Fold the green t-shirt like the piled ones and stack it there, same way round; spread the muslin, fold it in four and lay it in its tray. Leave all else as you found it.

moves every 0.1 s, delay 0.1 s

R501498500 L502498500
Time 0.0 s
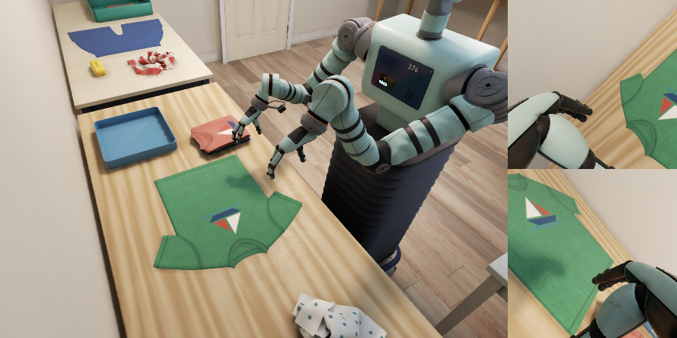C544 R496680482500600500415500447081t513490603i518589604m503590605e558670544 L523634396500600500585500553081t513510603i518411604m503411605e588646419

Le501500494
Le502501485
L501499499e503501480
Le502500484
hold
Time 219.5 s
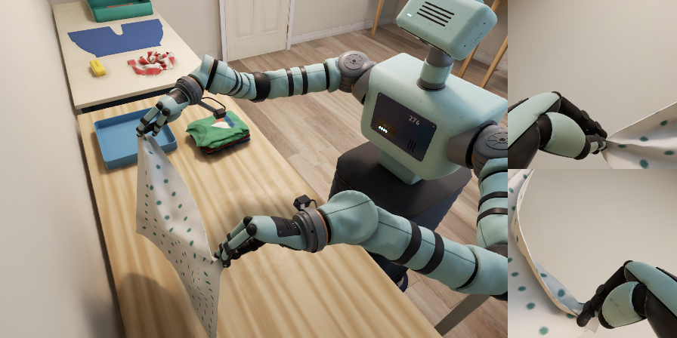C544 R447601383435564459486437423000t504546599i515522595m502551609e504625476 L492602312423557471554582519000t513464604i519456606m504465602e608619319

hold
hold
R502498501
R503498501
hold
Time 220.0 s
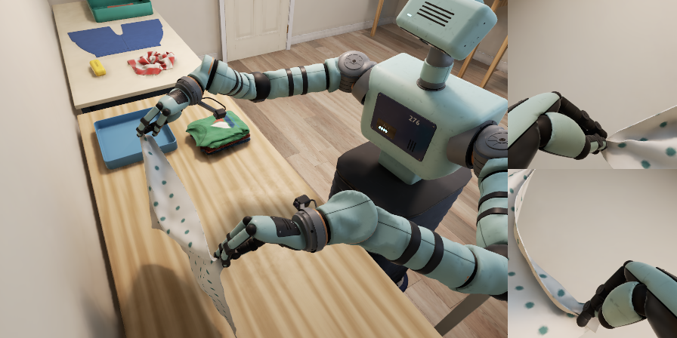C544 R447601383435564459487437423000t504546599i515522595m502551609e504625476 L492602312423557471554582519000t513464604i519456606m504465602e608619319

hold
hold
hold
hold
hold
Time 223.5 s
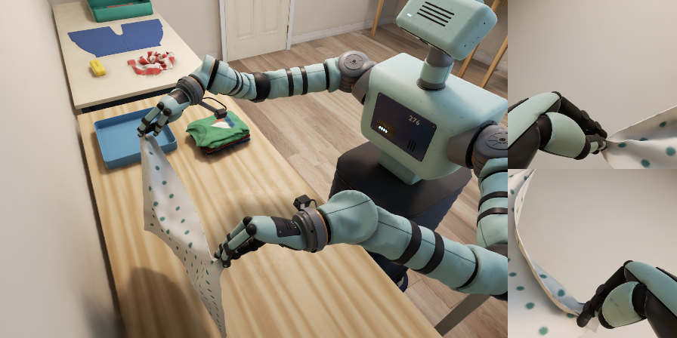C544 R447602383436565459486438423000t504546599i515521594m502551609e504625477 L492602312424558471555582519000t513464604i519456606m504465602e608619318

R507504505501500499500 L507504505498499496500
R508506507501500498500 L509506506498499494500
R509508509501500497500 L511507507497498492500
R512510511502500497500 L514509507497498491500
R514512512502500497500 L515512509497498490500i495531481
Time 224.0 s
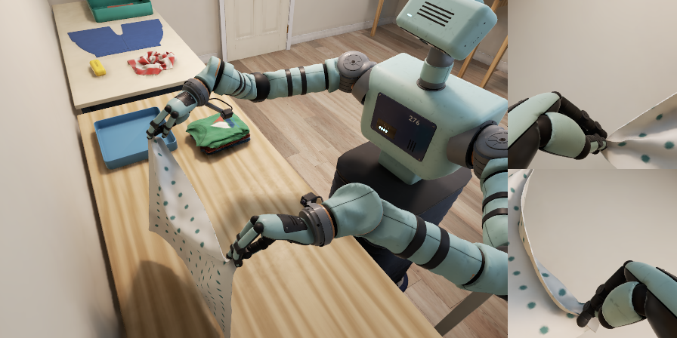C544 R452607387438568461483440422000t504546599i515521594m502551609e504628482 L497607315432565466564575518000t513464604i519456606m504465602e611617317

R515515512502499496500 L517514510497498490500
R517517512503499495500 L518516511498499490500
R518518512504500495500 L519518512500501491500e510497496
R519518512504500495500 L519518512502502493500e511498496
R519519512504499494500 L519519511503502493500
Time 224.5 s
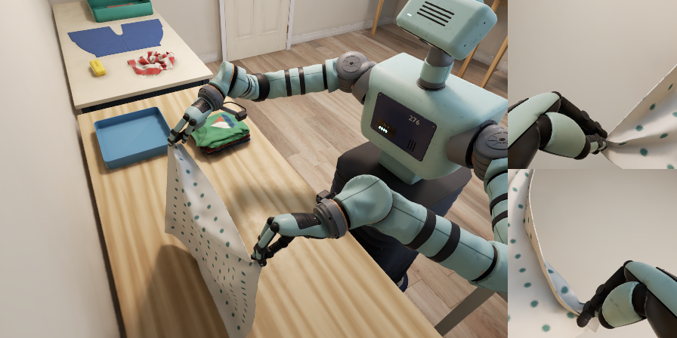C544 R461617394444575465479446418000t504546599i515521594m502551609e505633490 L507617321444575465575564517000t513464604i519456606m504465602e617616315

R518519511504499494500 L519519511502502493500
R518520511504499495500 L519519510502502494500
R518520512504499494500 L518520511503502494500
R518519511504499494500 L518520511503502493500
R518519511504500494500e504509510 L518519511502502493500
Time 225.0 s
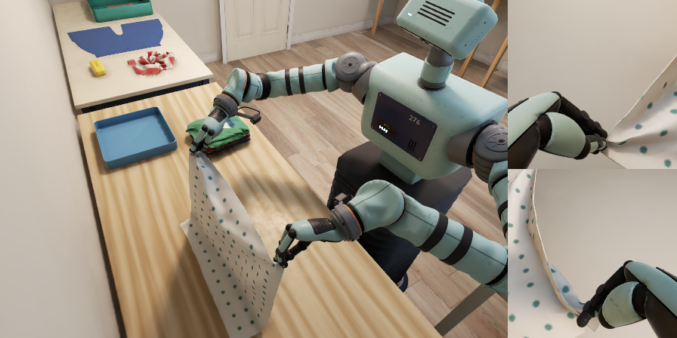C544 R471629400453583470475455414000t504547599i515521594m502551609e507636498 L517629327452583470583554517000t513464604i519456606m504465602e624618313

R518520511504500494500 L518520511502502493500
R518520511504499495500 L518520511503502494500
R518520511504499495500 L518520511503502494500
R518520511504499494500 L518520511502502493500
R518520511504499494500 L518520511502502493500
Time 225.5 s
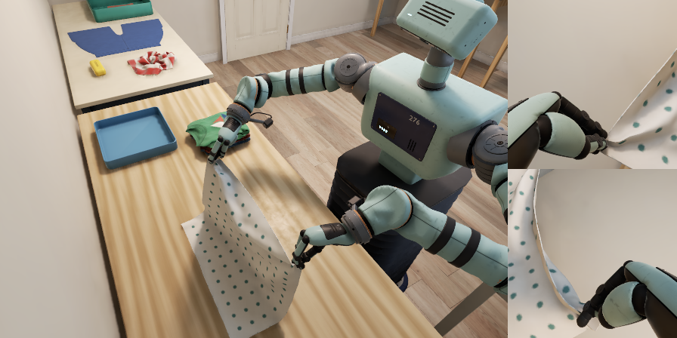C544 R480641407462589476472464411000t504547598i515521594m502551609e509640505 L527641334461589476589543516000t513464604i519456606m504465602e630620312

R517520511503500494500 L518520510502502494500
R517521511504499495500 L517520511503503494500
R518521511504499495500 L517521511503503494500e508500499
R517521511504499495500 L518521510502503494500e508500499
R517521511504498495500 L518521510502504494500
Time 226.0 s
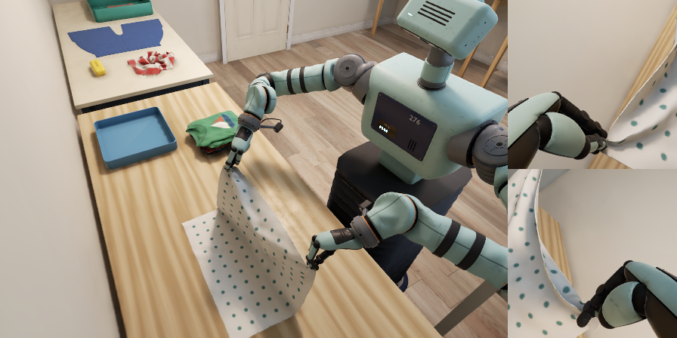C544 R490654413471594482470473409000t504547598i515521594m502551609e513643512 L537654340470594482594532513000t513464604i519456606m504465602e635621311

R517521510503498495500 L517521511503504494500
R517520510503499495500 L517520510503504494500
R517521510504498495500 L517521510502504494500
R517521511504498495500 L517521510502504495500
R517521511503499495500 L517521510503503495500
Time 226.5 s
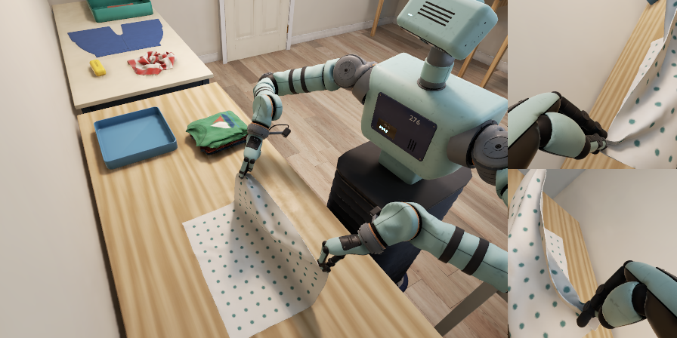C544 R499666419480597487471482406000t504547598i515521594m502551609e516646518 L546666345479597488597522507000t513464604i519456606m504465602e640624311

R517521510503499495500e509509507 L517521510502503494500
R517521510504498495500i499495496e509509506 L517521511502504494500
R516522510504498495500 L517521510503504494500
R516522510503498495500 L517522510503503494500
R517521510503499495500i499494495 L516521510502504495500
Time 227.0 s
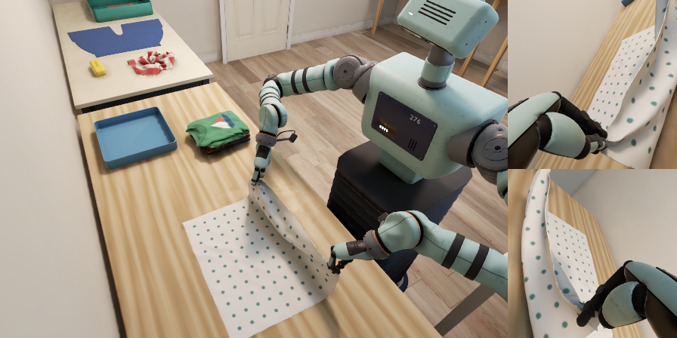C544 R508679425489599493473490404000t504547598i515522595m502551609e522651523 L555679351489599494599511501000t513464604i519456606m504465602e644628312

R517521511504499495500 L517521511502504495500
R517521511504498495500 L518521511502504495500
R517521511503498495500 L517521511503505495500
R517521510502498495500 L517522510503505495500
R517521510503498496500 L517521510502505496500
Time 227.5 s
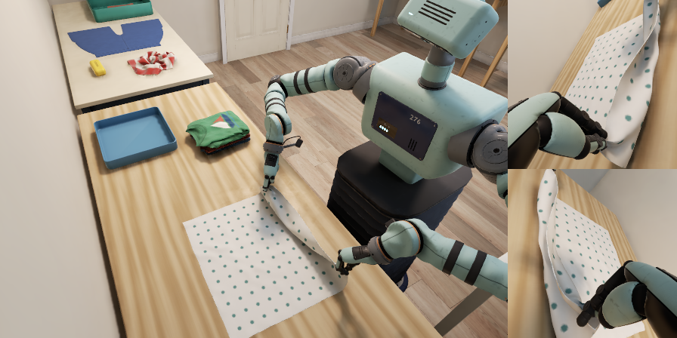C544 R517692431498600499475498403000t504547598i515522595m502551609e527654527 L564692357498600499600502493000t513464604i519456606m504465602e647632313

R517520510503499496500 L516520510502505496500
R516517510502499496500 L516517510502504496500
R515514509502499497500 L515513509502503497500
R514511508502499498500 L513511509502503498500
R512508507501499498500 L512509508502503498500
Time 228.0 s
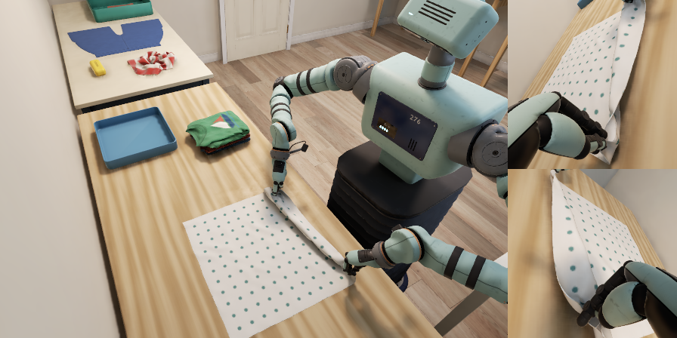C544 R526701436504600503477504403000t504547598i515522595m502551609e531657531 L572701363504600503599497486000t513464604i519456606m504464602e650636314

R510506506 L510506506501503498500
R508505505501499499500 L508504504
R505503504 L506503503500501499500
R503501503 L504501502
L502500502501501500500
